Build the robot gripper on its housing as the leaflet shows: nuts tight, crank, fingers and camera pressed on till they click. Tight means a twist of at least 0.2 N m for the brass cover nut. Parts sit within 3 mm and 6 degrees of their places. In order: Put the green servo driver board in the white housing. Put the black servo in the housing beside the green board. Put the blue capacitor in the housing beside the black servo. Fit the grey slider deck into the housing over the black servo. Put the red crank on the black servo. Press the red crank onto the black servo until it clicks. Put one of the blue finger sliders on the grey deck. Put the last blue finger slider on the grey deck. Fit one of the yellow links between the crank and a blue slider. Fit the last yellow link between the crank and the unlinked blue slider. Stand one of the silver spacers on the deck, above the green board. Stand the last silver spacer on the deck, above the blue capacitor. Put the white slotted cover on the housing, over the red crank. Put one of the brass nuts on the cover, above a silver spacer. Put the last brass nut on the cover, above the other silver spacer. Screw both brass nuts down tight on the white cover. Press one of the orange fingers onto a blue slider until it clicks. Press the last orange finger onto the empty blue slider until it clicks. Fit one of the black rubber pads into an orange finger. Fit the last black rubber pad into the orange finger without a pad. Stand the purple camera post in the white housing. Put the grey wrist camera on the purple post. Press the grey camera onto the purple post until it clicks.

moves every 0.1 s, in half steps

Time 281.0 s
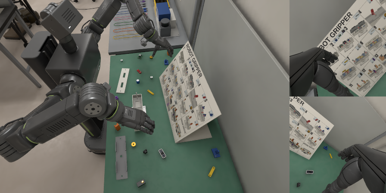C556 R484629309500600500600500495080t513490603i518589604m503590605r489590602l476588586e393612290 L512656424500600500400500505081t513510603i518411604m503410605r489410602l476412586e459602495

R497498503 L497498503
R497494503 L497494503
R497484503e501484501 L497484503e501486499
R497468503e501468501 L499468501e501470499
R497450503e501450501 L499450501e501454499
R497434503e503438503 L499434501e500444500
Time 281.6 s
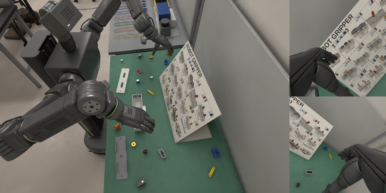C556 R484625309500600500600500495080t513490603i518589604m503590605r489590602l476588586e393608291 L512652424500600500400500505081t513510603i518411604m503410605r489410602l476412586e459599495

R497428503e503434503 L497430503e500440500
R497430503e503434503 L497432503e500438500
R499432501e501436501 L497434503e500438500
R499436501e501438501 L497438503e500440500
R499440501e501440501 L497440503e500442500
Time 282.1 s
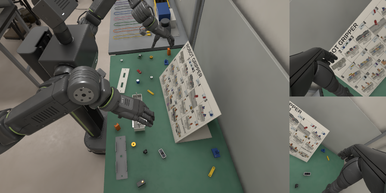C556 R484614309500600500600500495080t513490603i518589604m503590605r489590602l476588586e393596291 L512641424500600500400500505081t513510603i518411604m503410605r489410602l476412586e458587495

R497442503e500442500 L497442503e501444499
R497442503e500442500 L497442503e501444499
R497442503e501442499 L499442501e501442499
R497442503e501442499 L499442501e501442499
R497448503e500446497 L499448501e503444500
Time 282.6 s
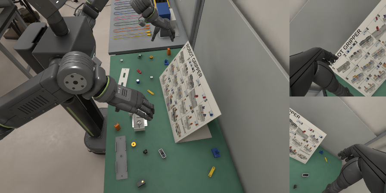C556 R484602309500600500600500495080t513490603i518589604m503590605r489590602l476588586e393585291 L512629424500600500400500505081t513510603i518411604m503410605r489410602l476412586e458576495

R497460503e501456496 L497462503e503452500
Re500472497 L497478503
hold
hold
hold
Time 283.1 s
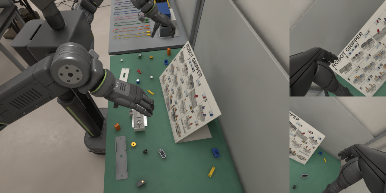C556 R484597309500600500600500495080t513490603i518589604m503590605r489590602l476588586e393580290 L512624424500600500400500505081t513510603i518411604m503410605r489410602l476412586e459570495

hold
Lm500503500
Li498500500m500520498r500513501l500504502
Li496500500m501543484r500537494l502524506
Li496500500m502546463r502552471l505549493
Li497500500m501528464r502539456l506549469
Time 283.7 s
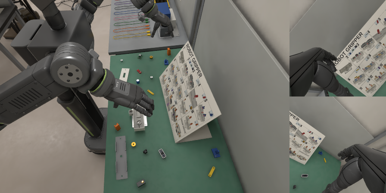C556 R484597309500600500600500495080t513490603i518589604m503590605r489590602l476588586e393580290 L512624424500600500400500505070t513510603i515411604m504445596r489438600l477429591e459570495

Lm501509478l504526462
Lm500502493r501503485l501505473
Lm500501495
L496498504t500499500i500501500r500500496l500500496
L490498518t500493501i500506501m500500498l500500498
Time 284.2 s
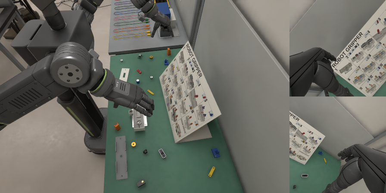C556 R484597309500600500600500495080t513490603i518589604m503590605r489590602l476588586e393580290 L512624424500600500400500505060t513510603i513412604m505463563r492467558l482467551e459570495

L480500540t500488501i500512501
L466506571497510500500t500485501i500515501
L452516602497522500500t500487500i500513500
L441532625494538500500t500488500i500513500e421574645
L436546636493552501500t500487500i500512500
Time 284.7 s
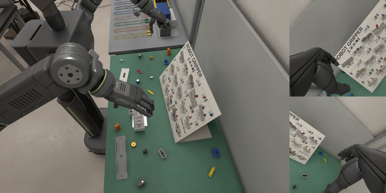C556 R484597309500600500600500495080t513490603i518589604m503590605r489590602l476588586e393580290 L506626436500600499401500514031t513491605i513432605m505463562r492467556l482467550e452576510

L434560640492564503500t500491499
L434572637492574506500t500502500i500501500
L437582632492580506500t499500500i500502500
L440590626490586507500t500497500
L444598619490588507500
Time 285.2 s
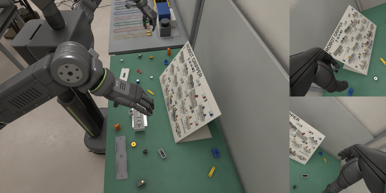C556 R484597309500600500600500495080t513490603i518589604m503590605r489590602l476588586e393580290 L494639462496600495417499556020t512484604i513439605m505463562r492467556l482467550e430602535

L448604612490590507500t501491498i501509498
L451610603492592509500t502476493i503525492m500500498r500500498l500500498
L454616598492592511500t500501500i499500500m501500500r500499500l501500500
L458626591494592511500t499507502i498490502m500500501l500500501
L462634584494590511500m500500501r500500501l500500501
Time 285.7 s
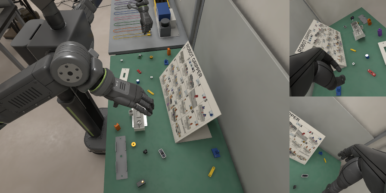C556 R484597309500600500600500495080t513490603i518589604m503590605r489590602l476588586e393580290 L485660481486599495462500593008t513476603i513446604m505463562r492466555l482467550e419614539

L466642574497586511500
L468648564497582511500
L473654552500574511500
L476656544501566510500
L483650531503550506500e585534466
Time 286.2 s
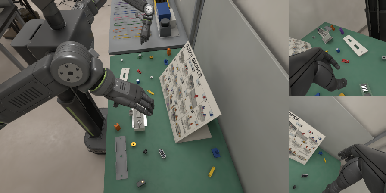C556 R484597309500600500600500495080t513490603i518589604m503590605r489590602l476588586e393580290 L480688494478597502513501599015t512480604i512441605m505463562r492466556l482467550e432615536

L485640521503534503500
L489614511
L493586507
L494554503
hold
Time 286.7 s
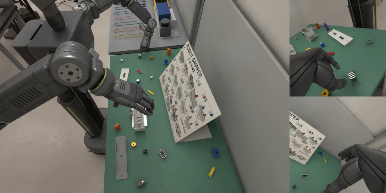C556 R484597309500600500600500495080t513490603i518589604m503590605r489590602l476588586e393580291 L478709497477597507528500596015t512480604i512441605m505463562r492466556l482467550e442622531

hold
hold
L500500500
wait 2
L482514501499510501500
L467528504499520501500
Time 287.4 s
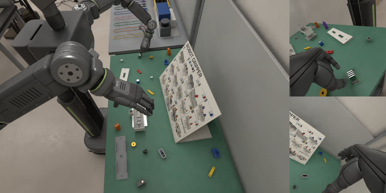C556 R484597309500600500600500495080t513490603i518589604m503590605r489590602l476588586e393580291 L478711497477597507529500596015t512480604i512441605m505463562r492466556l482467550e443622530

L465542504
L477544503499514499500
L487540501
L494532500
L497520500e501520496
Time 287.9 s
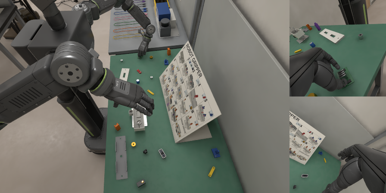C556 R484597309500600500600500495080t513490603i518589604m503590605r489590602l476588586e393580291 L474718497478597508537501593015t512480604i512441605m505463562r492466556l482467550e445626529

Le500512497
hold
hold
hold
hold
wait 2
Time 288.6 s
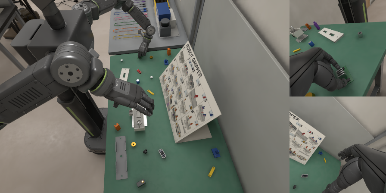C556 R484597309500600500600500495080t513490603i518589604m503590605r489590602l476588586e393580290 L474720497478597508537501593015t512480604i512441605m505463562r492466556l482467550e444627529

L497498500
L496498501
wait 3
Lt500497500i500501500
Lt500495500i500503500
hold
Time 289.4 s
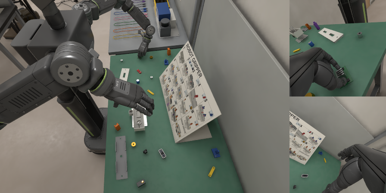C556 R484597309500600500600500495080t513490603i518589604m503590605r489590602l476588586e393580290 L474720497478597508537501593011t513477604i513443605m505464562r492466556l482467550e444627529

Lt500496500i500503500
Lt500497500i500504500
Lt500497500
Lt500497500i500504500
Lt500496500i501504500
Lt500499500i500501500
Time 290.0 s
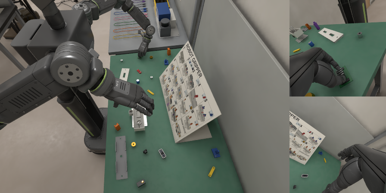C556 R484597309500600500600500495080t513490603i518589604m503590605r489590602l476588586e393580290 L474720497478597508537501593005t513473605i513447606m505464562r492466556l482467550e444627529

Lt501495498i501505498m500500498r500500498l500500499
Lt501493498i501506498m500500497l501500498
Lt501492498i501507498r500500497
Lm500500497l501500498
Lt500493498r500500498l500500498
Li501507498m500500497r500500498l500500498
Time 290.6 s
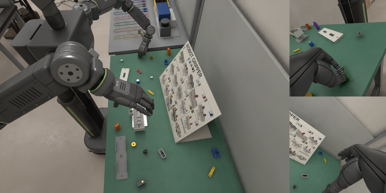C556 R484597309500600500600500495080t513490603i518589604m503590605r489590602l476588586e393580290 L474720497478597508537501593004t513472604i513447605m505463558r492467552l482467547e444627529

Lr500500498l500500498
hold
L499494499m500500498r500499498l500499499
L499476493
L499452482
L498424456500496500500
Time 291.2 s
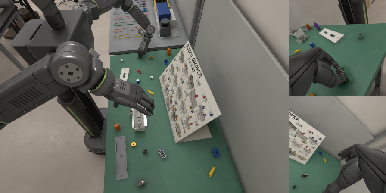C556 R484597309500600500600500495080t513490603i518589604m503590605r489590602l476588586e393580290 L474718497478597508537500593004t513472604i513447605m505463555r492466549l482466545e443626530

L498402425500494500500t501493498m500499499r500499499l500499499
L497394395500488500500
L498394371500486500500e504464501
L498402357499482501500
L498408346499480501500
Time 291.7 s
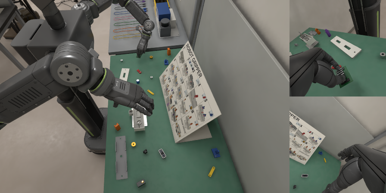C556 R484597309500600500600500495080t513490603i518589604m503590605r489590602l476588586e393580290 L474699478478597508531500595004t513472604i513447605m505462554r492465549l482465544e441620531

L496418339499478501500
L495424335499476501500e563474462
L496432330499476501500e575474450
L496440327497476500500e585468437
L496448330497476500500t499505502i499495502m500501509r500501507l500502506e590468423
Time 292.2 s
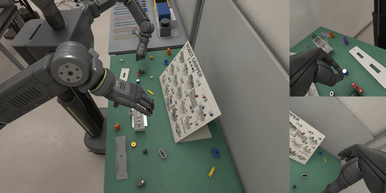C556 R484597309500600500600500495080t513490603i518589604m503590605r489590602l476588586e393580290 L474686451477597505518499598000t514465602i514453603m505462554r492465549l482465544e453615524

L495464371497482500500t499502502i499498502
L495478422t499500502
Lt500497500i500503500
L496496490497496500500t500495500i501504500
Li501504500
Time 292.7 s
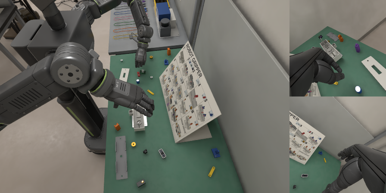C556 R484597309500600500600500495080t513490603i518589604m503590605r489590602l476588586e393580290 L474681431476597503509500600000t513465604i514453605m505463563r492466555l482467550e461611516

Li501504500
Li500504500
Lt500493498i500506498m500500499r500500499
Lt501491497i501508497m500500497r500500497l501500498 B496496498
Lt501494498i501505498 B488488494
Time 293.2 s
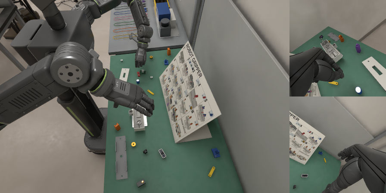C556 R484597309500600500600500495080t513490603i518589604m503590605r489590602l476588586e392580290 L473681431476597502508500600000t512464605i514455606m505463561r492466554l482467549e461611516

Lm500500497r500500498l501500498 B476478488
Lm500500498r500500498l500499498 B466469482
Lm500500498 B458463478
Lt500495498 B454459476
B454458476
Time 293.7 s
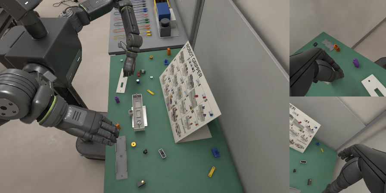C556 R457597288500600500599500488080t513490603i518589604m503590605r489590602l476588586e366580275 L455681410476597503515500599000t512464605i514455606m506463558r492466551l482466546e449611497

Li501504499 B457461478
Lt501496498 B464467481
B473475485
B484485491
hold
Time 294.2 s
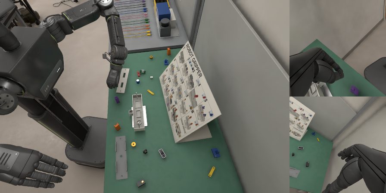C556 R433597270500600500598500483080t513490603i518589604m503590605r489590602l476588586e341579263 L438681392477597505521500598000t513464604i514455606m506463558r492466551l482466546e437612478

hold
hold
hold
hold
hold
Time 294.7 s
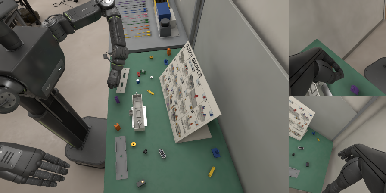C556 R433597270500600500598500482080t513490603i518589604m503590605r489590602l476588586e340580263 L438681392476597505521500598000t513464604i514455606m506463558r492466551l482466546e437611478

hold
hold
hold
L511498523500498500500t500498499i500502499
L523494545499492499500t500505500i499496500m500500502r500500501l500500501
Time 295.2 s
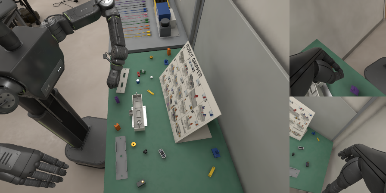C556 R433597270500600500598500482080t513490603i518589604m503590605r489590602l476588586e340580263 L438681392476597505521500598000t513464604i514455606m506463558r492466551l482466546e436611478

L543494579499474496500t500514500i499487500m500500504r500500503
L558494606499454493500t500517500i499485500m500500504l500500502
L570500623501432490500e399502594
L573504628503418489500t500506500r500500502
L568508624503408489500l500500501
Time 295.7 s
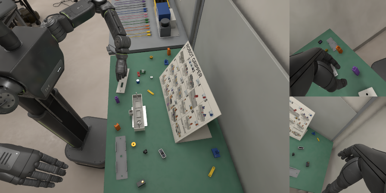C556 R433597270500600500598500482080t513490603i518589604m503590605r489590602l476588586e340580263 L448680408479598499497500600016t512481604i513440606m506463562r492466554l482466548e422613493

L564510617504406487500
L561514609506404489500l500501501
L560518604508404489500t500499500i500501500
L558522603508402489500
L558526600510402490500
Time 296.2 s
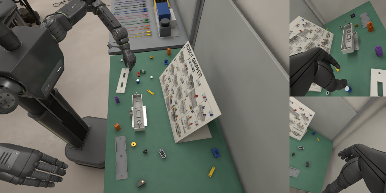C556 R433597270500600500598500482080t513490603i518589604m503590605r489590602l476588586e341580263 L462684431490599493435499576017t513481604i513440606m506463562r492466556l482467550e404616504

L558534600510402490500
L560542602511402491500
L563560604513404493500
L564576603513406493500
L557594590511422494500
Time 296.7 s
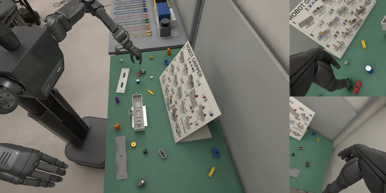C556 R433597270500600500598500482080t513490603i518589604m503590605r489590602l476588586e341580263 L473693450497600496403498523016t513481604i513440606m506463562r492466556l482467550e401618505

L544602572510440496500
L529592548506464497500
L516576527
L506548511503492497500
L500526503
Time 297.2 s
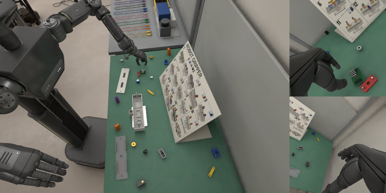C556 R433597270500600500598500482080t513490603i518589604m503590605r489590602l476588586e341580263 L480709460499600499400499497016t513481604i513440606m506463562r492466556l482467550e410621501

hold
hold
hold
hold
L500502492500510500500
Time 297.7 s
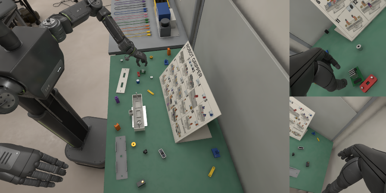C556 R433597270500600500598500482080t513490603i518589604m503590605r489590602l476588586e341580263 L480710460500600500400500496016t513481604i513440606m506463562r492466556l482467550e411622500

L500508483500522500500
L500516477500530500500
L500524477500530500500
L500536483500522500500
L499544490
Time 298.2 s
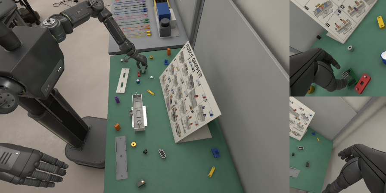C556 R433597270500600500598500482080t513490603i518589604m503590605r489590602l476588586e341580263 L480714456500600500401500512016t513481604i513440606m506463562r492466556l482467550e413623499

L499542496
L499534499
L497522500
hold
hold
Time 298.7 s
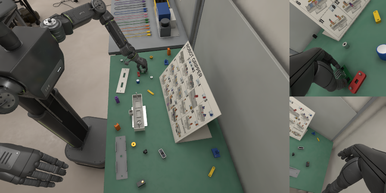C556 R433597270500600500598500482080t513490603i518589604m503590605r489590602l476588586e341580263 L480720456500600500401500514016t513481604i513440606m506463562r492466556l482467550e416626497

hold
hold
Lt500499501i499503500
Lt500496501i500506500
Lt500495500i500506500
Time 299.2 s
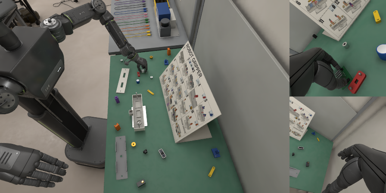C556 R433597270500600500598500482080t513490603i518589604m503590605r489590602l476588586e341580263 L480720456500600500401500514012t513479605i513444606m506463562r492466556l482467550e416626497

Lt500494500i500507500
Lt500494500i500506500
Lt500495500i501507500
Lt500497499i501504499
Lt500493497i501508497m500500499r500500499
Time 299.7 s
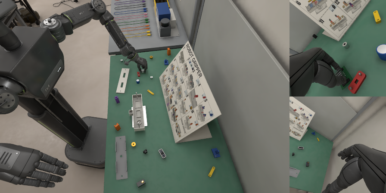C556 R433597270500600500598500482080t513490603i518589604m503590605r489590602l476588586e341580263 L480720456500600500401500514006t513475605i513450606m506463562r492466556l482467550e416626497

Lt501488496i502512495m500500497r500500497l501500498
Li502511496
Lt502488497m500500497
Lm500500497r500500498l501500498
Lr499500498
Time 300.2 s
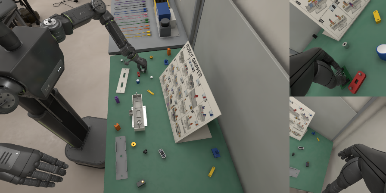C556 R433597270500600500598500482080t513490603i518589604m503590605r489590602l476588586e341580263 L480720456500600500401500514005t513474605i514450605m506463557r492466552l483467547e416626497

hold
Lm500500497r500500498l500500498
L499496501
L497480497
L497456492500502500500m500499498r500499498l500499499
L497424472500512500500
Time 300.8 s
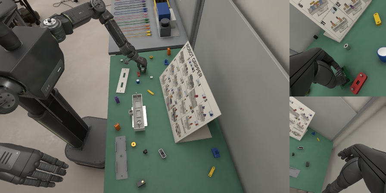C556 R433597270500600500598500482080t513490603i518589604m503590605r489590602l476588586e341580263 L480717455500600500401500514005t513474605i514450606m506462553r492466549l482467544e415625498

L494400449500526500500
L493386422500542500500
L491382401499554501500r499499499l500499499
L488388384499566501500
L488394370499574501500
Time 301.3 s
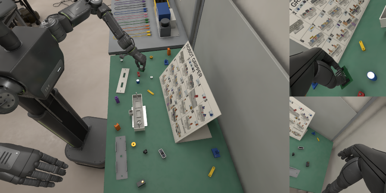C556 R433597270500600500598500482080t513490603i518589604m503590605r489590602l476588586e341580263 L479696440500600500409500542005t513474605i514450606m506462553r491465548l482465543e413618499

L485404361500580500500
L487414354499584499500
L485426347499586499500
L487436343497586500500
L485454339499584501500
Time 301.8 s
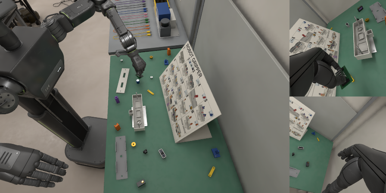C556 R433597270500600500598500482080t513490603i518589604m503590605r489590602l476588586e341580263 L477682412500600501443499582005t513474605i514450606m506462553r491465548l482465543e425610491

L485472336499580501500
L484504337499574501500
L484536346497566500500t503488497r500499499
L485570373497552500500
L488590407496536499500e551564412
